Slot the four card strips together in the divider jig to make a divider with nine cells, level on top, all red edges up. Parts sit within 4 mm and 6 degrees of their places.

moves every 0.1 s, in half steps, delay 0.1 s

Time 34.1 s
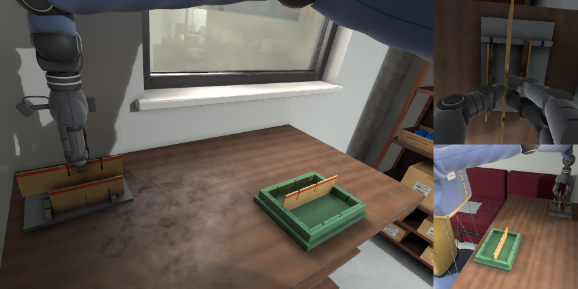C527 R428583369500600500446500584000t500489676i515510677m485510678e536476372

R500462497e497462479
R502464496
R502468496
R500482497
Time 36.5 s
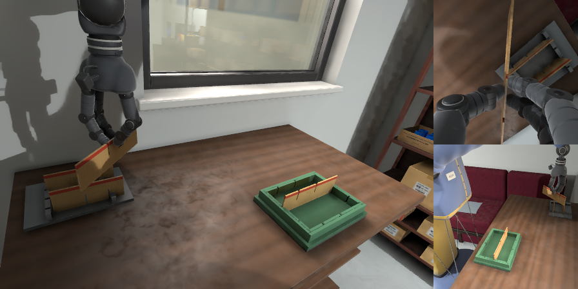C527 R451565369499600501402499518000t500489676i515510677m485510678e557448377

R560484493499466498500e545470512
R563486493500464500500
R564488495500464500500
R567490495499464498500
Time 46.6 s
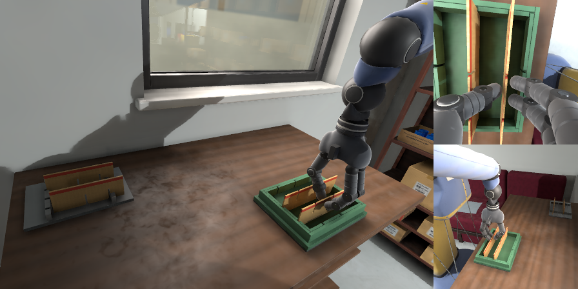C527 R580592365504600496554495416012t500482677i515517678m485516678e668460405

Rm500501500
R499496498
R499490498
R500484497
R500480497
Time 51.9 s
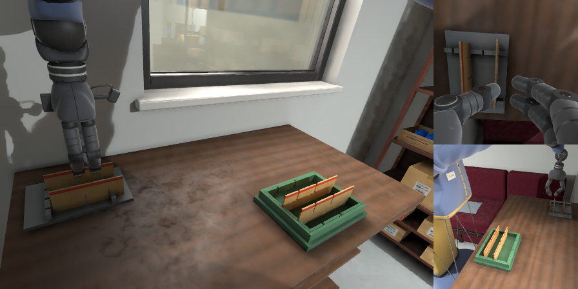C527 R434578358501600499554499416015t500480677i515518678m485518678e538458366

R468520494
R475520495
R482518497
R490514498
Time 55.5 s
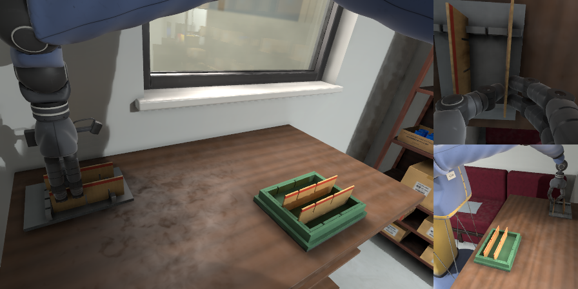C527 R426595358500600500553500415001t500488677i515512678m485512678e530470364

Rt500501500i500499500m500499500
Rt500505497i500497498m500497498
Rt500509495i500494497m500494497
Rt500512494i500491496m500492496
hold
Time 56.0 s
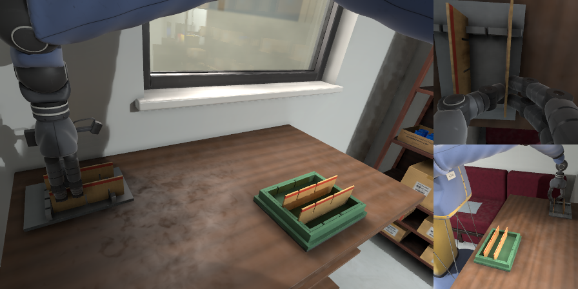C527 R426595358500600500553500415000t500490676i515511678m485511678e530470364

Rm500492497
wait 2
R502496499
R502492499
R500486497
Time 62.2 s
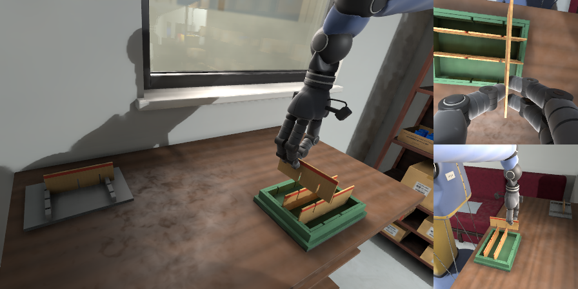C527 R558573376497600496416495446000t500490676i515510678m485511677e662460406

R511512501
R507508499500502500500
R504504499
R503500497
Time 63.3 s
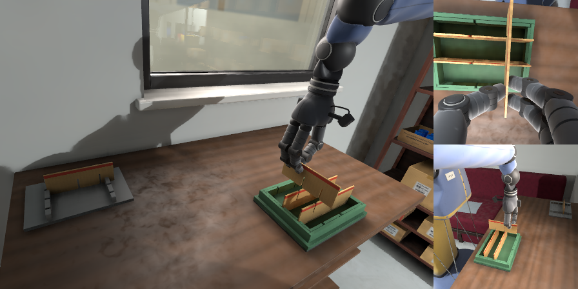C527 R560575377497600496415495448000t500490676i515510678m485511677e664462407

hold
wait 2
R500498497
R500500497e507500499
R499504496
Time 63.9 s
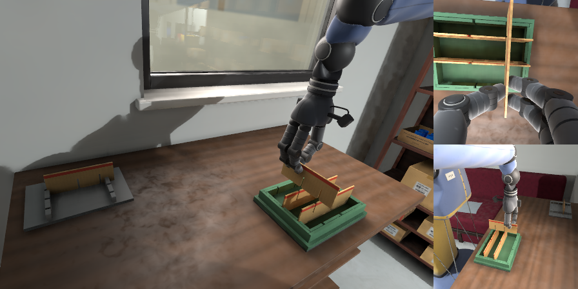C527 R560576377497600496415495448000t500490676i515510678m485511677e664462407

R499504496501502502500
R500504497
R500502497
R500502497
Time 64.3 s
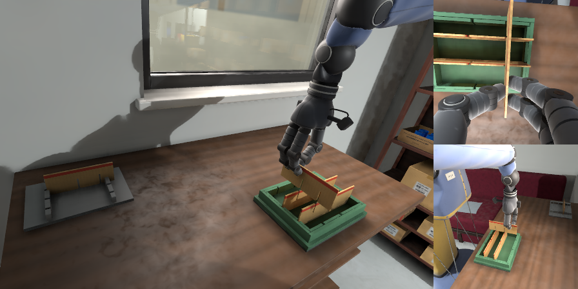C527 R560577377496600497414495449000t500490676i515510678m485511677e664462407

R499502498
R499506498
R500508497
R499510496
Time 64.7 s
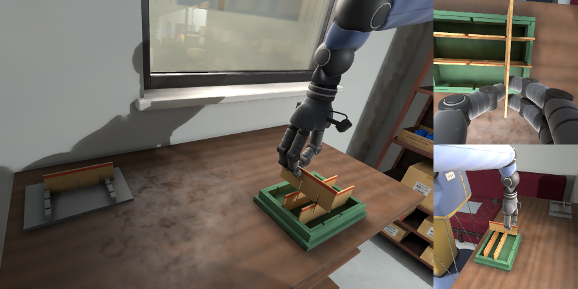C527 R560579377496600497414495449000t500490676i515510678m485511677e664463407

R499514496
R500514497
R500514497
R500512497
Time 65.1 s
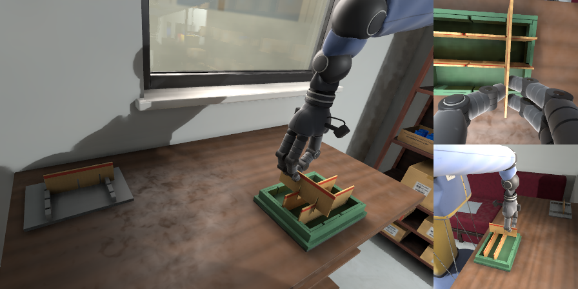C527 R560582377496600497414495449000t500490676i515510678m485511677e663466408

R500508497
R500504497
R499504496
hold
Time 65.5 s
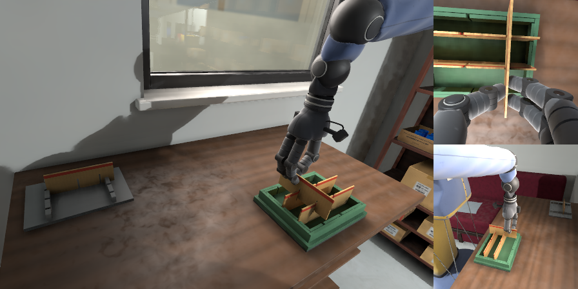C527 R560584377496600497414495449000t500490676i515510678m485511677e662467409

R500498497
hold
hold
R499500498503500500500
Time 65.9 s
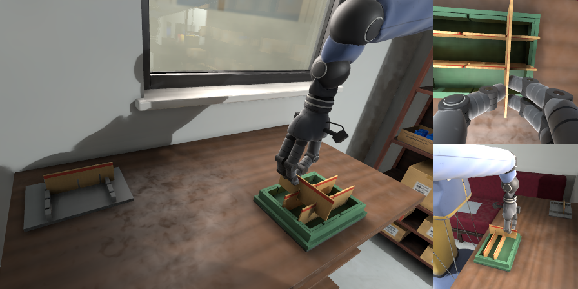C527 R560584377496600497414495449000t500490676i515510678m485511677e662467409

R497502497
hold
R500500497
R500502497
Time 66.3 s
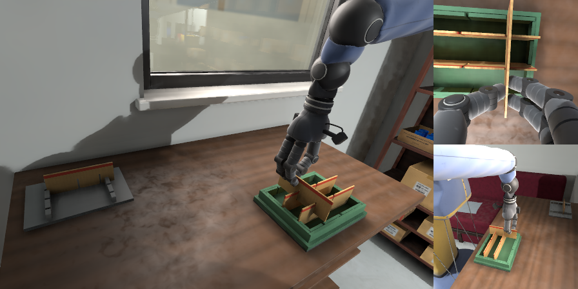C527 R560585377496600498414495449000t500490676i515510678m485511677e662467409

R500504497
R500504497e500500500
R500506497
R497506497
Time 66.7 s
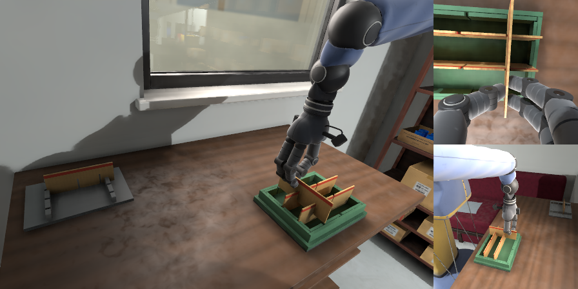C527 R560587377496600498414495449000t500490676i515510678m485511677e661467409

R499508498
R500504497
R500504497
R500502497
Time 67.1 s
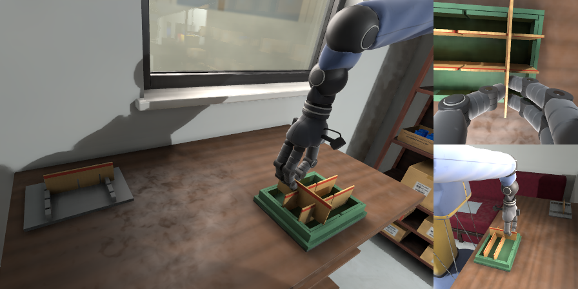C527 R560588377496600498414495449000t500490676i515510678m485511677e661468410

R500500497
hold
hold
hold
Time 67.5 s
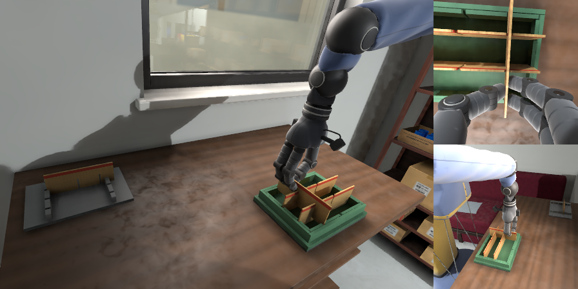C527 R560589377496600498414495449000t500490676i515510678m485511677e661468410

R500500497
R499502496
R497504497502500499500
R499506498
R500508497
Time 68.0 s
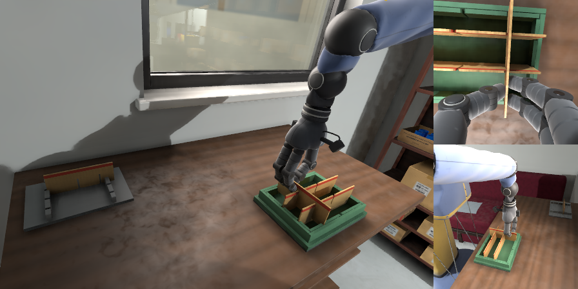C527 R560590377496600498414496449000t500490676i515510678m485511677e660469410

R500506497
R499506498
R499506498
R500504497
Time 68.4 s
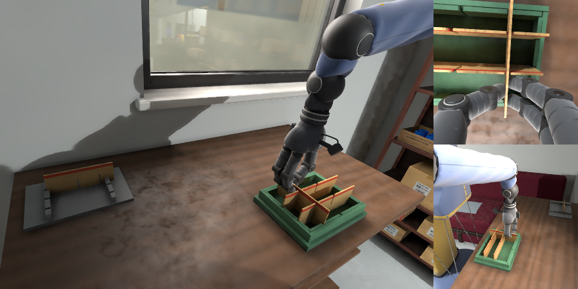C527 R560592377496600498414496449000t500490676i515510678m485511677e659470411

R500502497
hold
hold
R499498496
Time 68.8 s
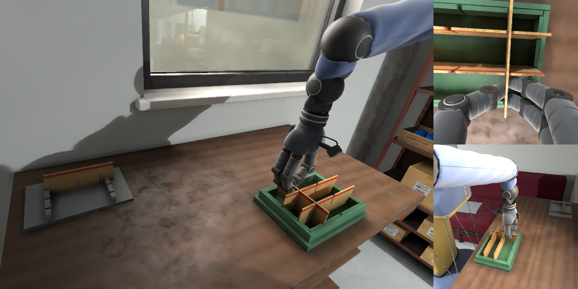C527 R560593377496600498414496449000t500490676i515510678m485511677e659471411

hold
R500498497
hold
hold
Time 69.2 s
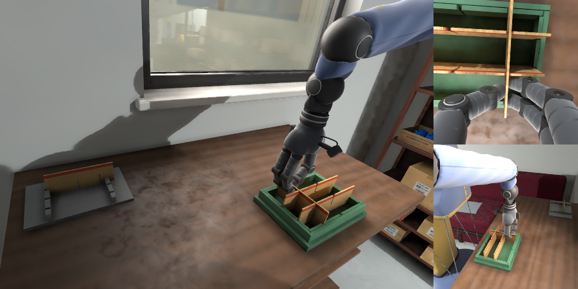C527 R560593377496600498414496449000t500490676i515510678m485511677e659471411

Rt500505498i500495498m500496499
Rt500499500i500499500m500499500
Rt500498500i500501500m500502500
Rt500497500i500503500m500503500
Rt500497500i500504500m500504500
Rt500492500i500507500m500507500
Ri500505500m500504500
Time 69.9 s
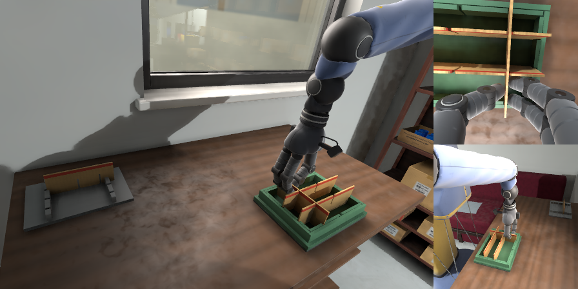C527 R560593377496600498414496449005t500486676i515514678m485514678e659471411

Rt500495500m500503500
hold
Ri500501500
R500494497
R500490497
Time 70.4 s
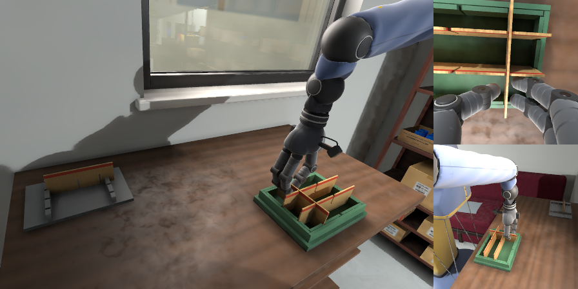C527 R560593377496600498414496449015t500480676i515518678m485518678e659471411

R497486497
R497480497
R500474497
R500472497
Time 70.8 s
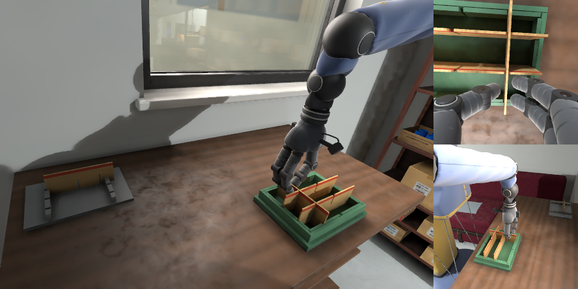C527 R560590377496600498414496449016t500480676i515518678m485518678e660469410

R499470496e513484491
R499466498
R499470498
R499484498
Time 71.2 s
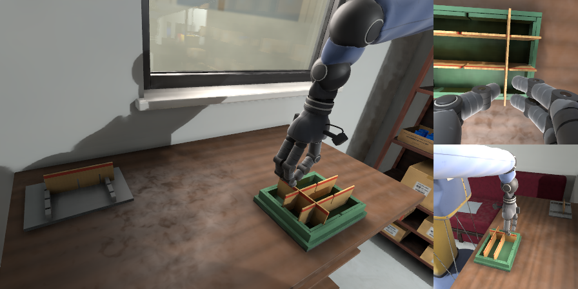C527 R560583377496600498414496449016t500480676i515518678m485518678e662465408

hold
hold
hold
R499494496
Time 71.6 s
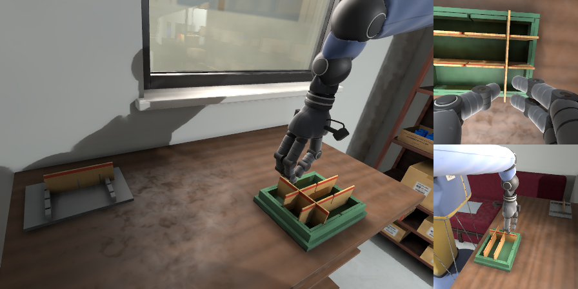C527 R560583377496600498414496449016t500480676i515518678m485518678e662465408

R497490497500498500500
R493486498500492500500
R487482498500488500500
R480480496500484500500
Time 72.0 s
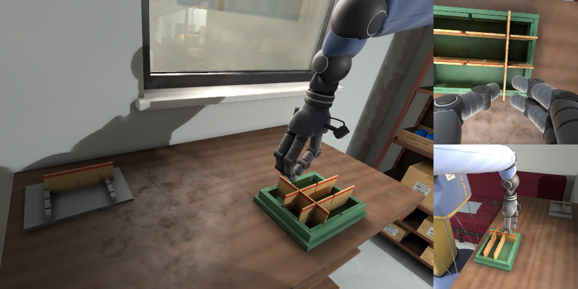C527 R559581377496600498416496445016t500480676i515518678m485518678e661463408

R473480497502484499500
R465478496502484499500
R456478496500482500500e463480497
R451478495500480500500
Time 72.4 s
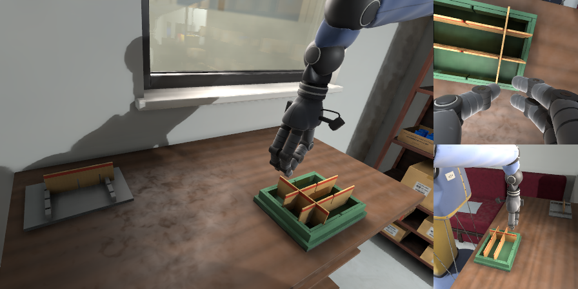C527 R553576377497600498424496435016t500480676i515518678m485518678e653459408

R445480495500480500500
R439482494500480500500
R432482495500480500500
R425484493500480500500e429484495
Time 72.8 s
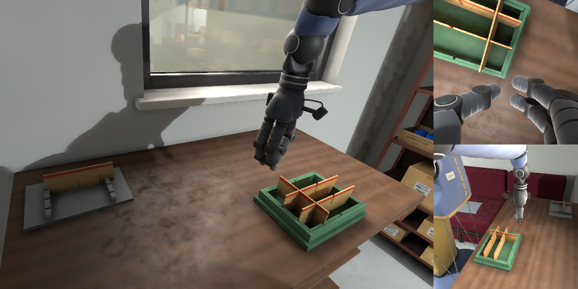C527 R542573377498600497433497426016t500480676i515518678m485518678e644456407

R420486493503478500500
R417486493503476500500
R414486493501476502500
R413488494501478502500e422492486
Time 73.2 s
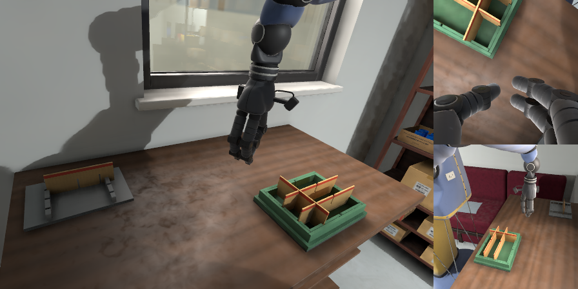C527 R522570376499600498449498414016t500480676i515518678m485518678e621452405

R408490495501478502500
R404490493501476502500
R403492492501474502500e411494477
R401494490501474502500
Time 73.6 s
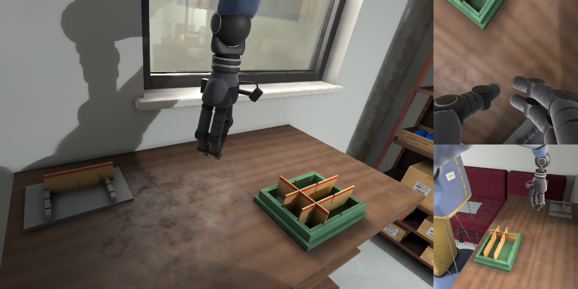C527 R502568375499600498465497406016t500480676i515518678m485518678e601450400

R403496489501476502500
R403500492501476502500
R404502493501476502500e410502464
R404502493501476502500
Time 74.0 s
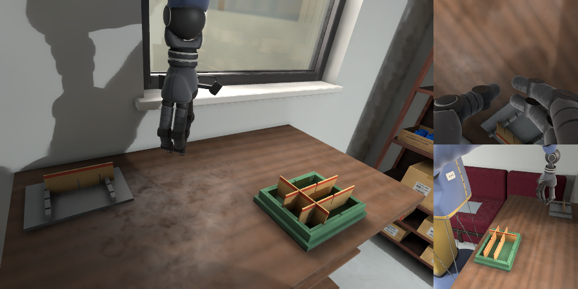C527 R483568374500600497481497402016t500480676i515519678m485518678e586450395

R401502493503476503500
R405506495504476502500
R408506495504476502500
R411506492501476502500
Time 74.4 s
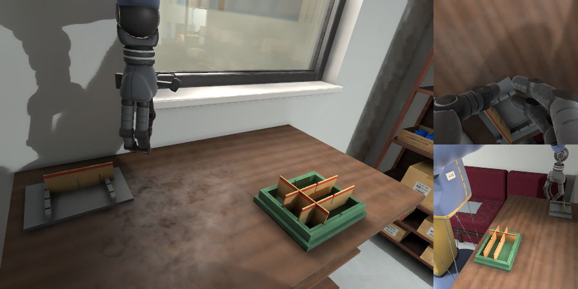C527 R461569374501600498500498400016t500480676i515519678m485518678e566451386

R416508491501478502500e423516448
R418512492503478503500
R420514493503478503500
R427516495501478502500
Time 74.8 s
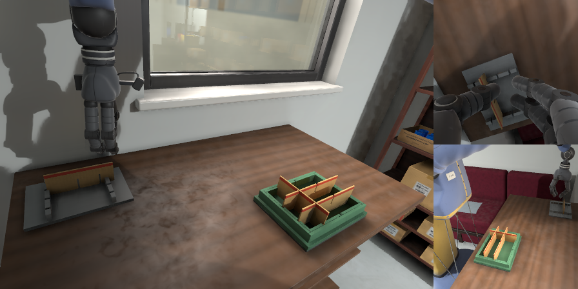C527 R440572372501600499520499402016t500480676i515519678m485518678e545455371

R434518494501480502500
R439518494503480503500
R445520495504480502500
R452520494501482502500
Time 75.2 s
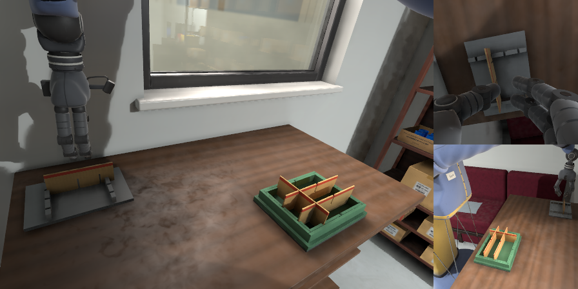C527 R426577372501600499535499406016t500480676i515519678m485518678e532461361

R458520494501484502500
R468520496503484503500e466544479
R475522495503484503500
R483520499501486502500
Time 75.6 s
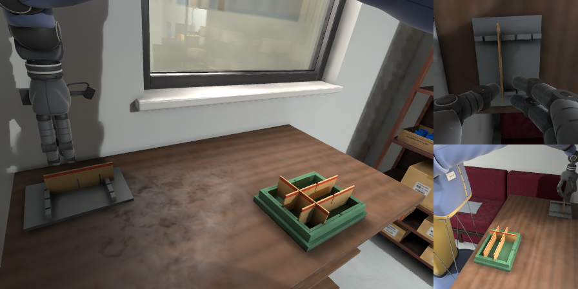C527 R417582371500600500547499412016t500480676i515519678m485518678e525469355

R489514496501488502500e481530490
R495510497501492502500
R497506497e490526504
hold
